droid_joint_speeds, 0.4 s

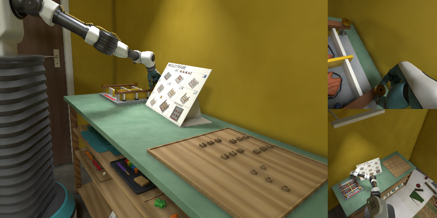R joints 1 64 65 65 -42 2, 390 -711 874, -1 0 -100, 91 -42 -1, 10, tips 15 30 124, 15 65 125, 6 44 63, -10 41 57, -21 40 52. Torso joints 395. Base. Camera -1048 -721 1126, 96 -5 -27, -4 -100 5

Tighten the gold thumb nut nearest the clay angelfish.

[0.11, -0.27, 0.15, -1.31, -0.51, 1.81, 1.00, 0.000, 0.000, 0.000, 0.000, 0.000, 0.000, 0.000, 0.000, 0.000, 0.000, 0.000, 0.000, -0.001, 0.003, -0.003, 0.000, 0.000, 0.000, 0.000]
